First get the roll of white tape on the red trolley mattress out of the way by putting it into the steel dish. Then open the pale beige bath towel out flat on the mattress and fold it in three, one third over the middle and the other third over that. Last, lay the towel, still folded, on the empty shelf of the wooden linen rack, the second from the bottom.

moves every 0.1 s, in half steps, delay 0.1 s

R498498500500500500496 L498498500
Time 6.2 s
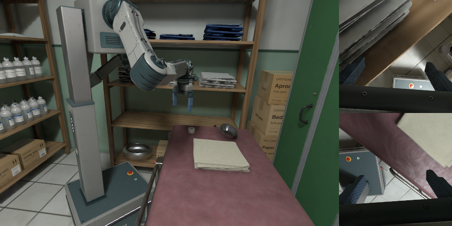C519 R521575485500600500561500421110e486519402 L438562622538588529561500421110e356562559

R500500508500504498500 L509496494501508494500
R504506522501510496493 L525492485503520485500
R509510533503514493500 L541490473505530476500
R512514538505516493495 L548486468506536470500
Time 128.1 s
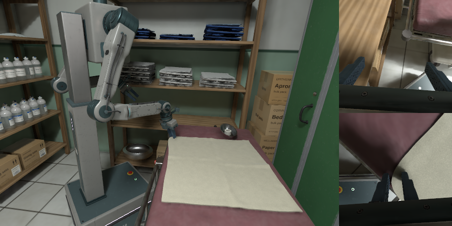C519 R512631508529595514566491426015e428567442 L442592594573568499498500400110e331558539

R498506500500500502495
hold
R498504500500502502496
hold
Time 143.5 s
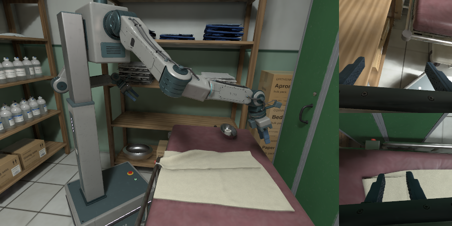C519 R616597438541591500501500400037e508527414 L442592594573569499498500400110e330558540

R496530501e500534500 L498532500e502534500
R496548501e500552502 L498550500e502550500
R498562500e499564506 L498564500e502554498
R500564500e500564508 L498564500e502556498
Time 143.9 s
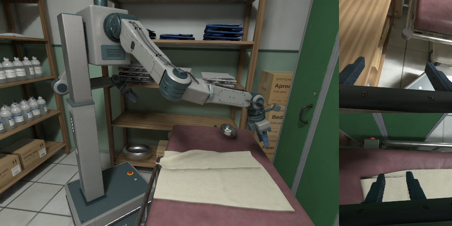C519 R615602438541591500501500400037e508531414 L442597594573569499498500400110e330562540

R498560500e501562504 L498562500e502556498
R498552500e500556500 L498554500e502556498
R496550501e500556500 L498554500e502556498
R498546500e502552498 L498550500e502556498
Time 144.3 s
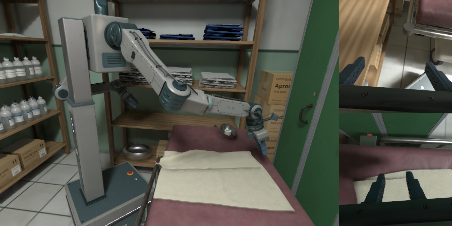C519 R616613438541591500501500400037e508541415 L442607594573569499498500400110e330571540

R498538500e501546494 L498540500e502556500
hold
hold
hold
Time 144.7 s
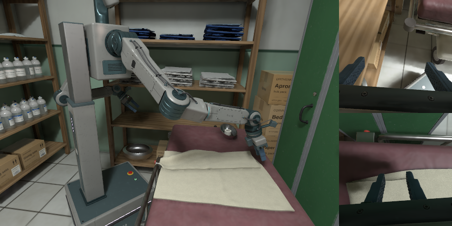C519 R616620438541591500501500400037e508549414 L442614594573569499498500400110e330580540

hold
hold
L498500500
hold
R496506501500500508500
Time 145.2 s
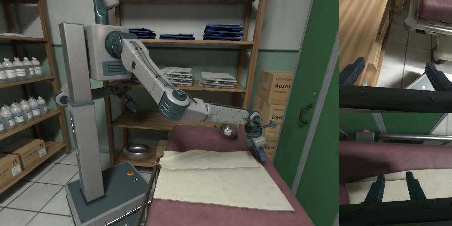C519 R616620438541591500501500400037e508549414 L442615594573569499498500400110e330580540

R495518503500502520500
R493534506499502527500
R493546507501502524500
R493544506499502516500
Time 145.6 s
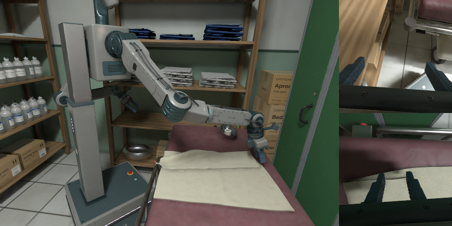C519 R615624438531595500500500400037e511552419 L442615594573569499498500400110e330580540

R495528503
hold
hold
R498496500500500500500
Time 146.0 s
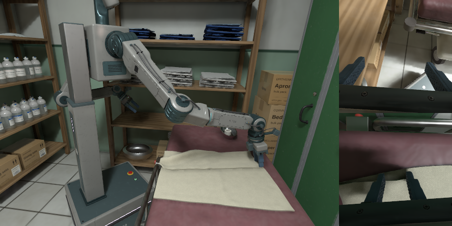C519 R615629438526597500499500400037e513556425 L442615594573569499498500400110e330580540

hold
R498498500
R498500500
R498502500
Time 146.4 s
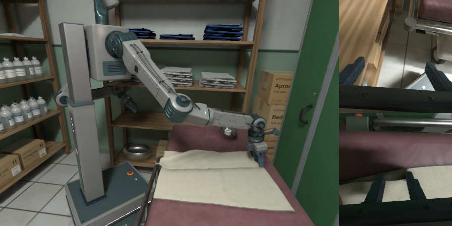C519 R615629438526597500499500400037e513556425 L442615594573569499498500400110e330580540

R498502500
R498502500
hold
R498502500500500500492
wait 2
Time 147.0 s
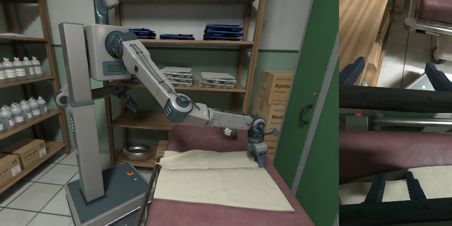C519 R615630438526597500499500400037e513557425 L442615594573569499498500400110e330580540

hold
hold
R498502500500500500503
R498502500500500500496
hold
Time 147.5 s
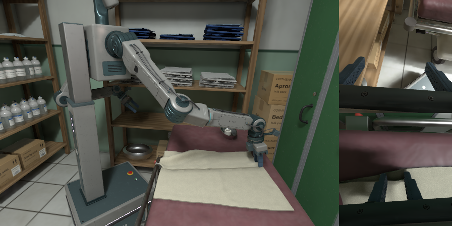C519 R615630438526597500499500400030e513557425 L442615594573568499498500400110e330580540

hold
hold
R498502500500500500493
hold
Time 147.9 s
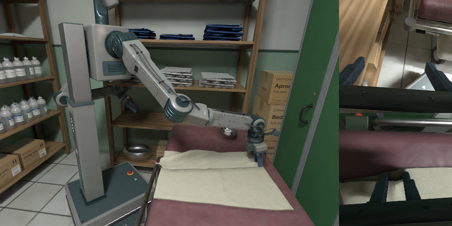C519 R615630438526597500500500400020e513557426 L442615594573568499498500400110e330580539

R498502500500500500495
hold
R498504498500500500494
hold
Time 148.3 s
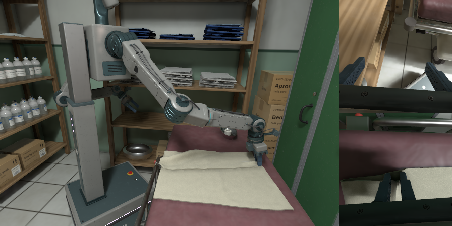C519 R615630439526597500500500400009e513557426 L442615594573568499498500400110e330580539

R498502498500500500497
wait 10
R498504498
hold
R498502498
hold
hold
hold
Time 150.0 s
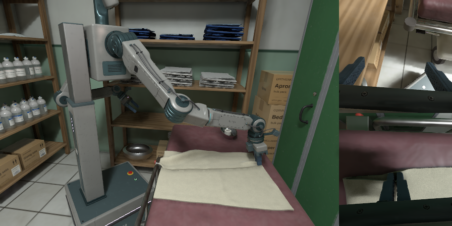C519 R615630439526596500500500400005e513557425 L442615594573568499498500400110e331580539

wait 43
R500474492498504500500
R504450481498506500500
R508434462500510498500
R510436447499512496500
R510464439499512494500
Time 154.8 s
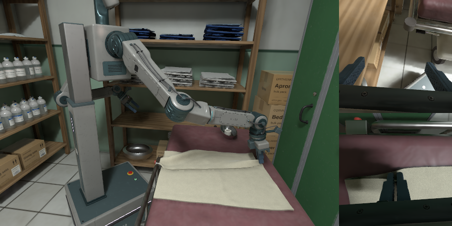C519 R615624436526596499497500400004e513553422 L442615594573569499498500400110e330580539

R510498441499512494500
R513534446499510494500
R515552452499510496500
R510542467
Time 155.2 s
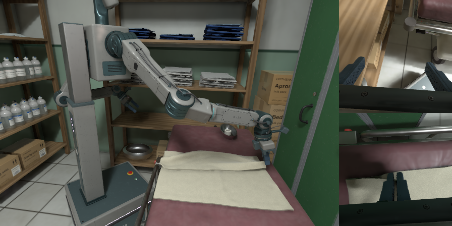C519 R617622426529596497490500400004e514550419 L442615594573568499498500400110e330580540

R503524483500504498500
R499504494
hold
hold
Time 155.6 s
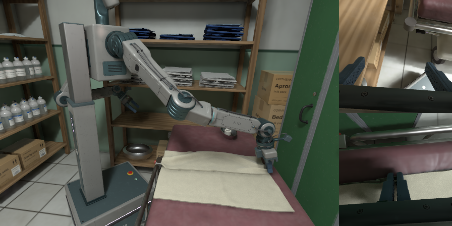C519 R619628422530595496487500401004e515552423 L442615594573569499498500400110e330580540

hold
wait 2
R498494500
hold
hold
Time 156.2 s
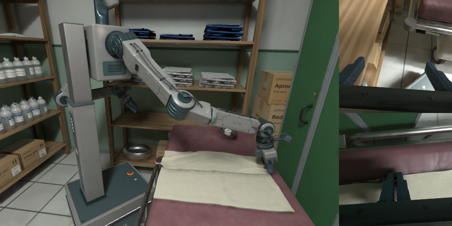C519 R619628422530595496487500401004e515552423 L442615594573569499498500400110e330580540

hold
R500496500500500500526
hold
hold
hold
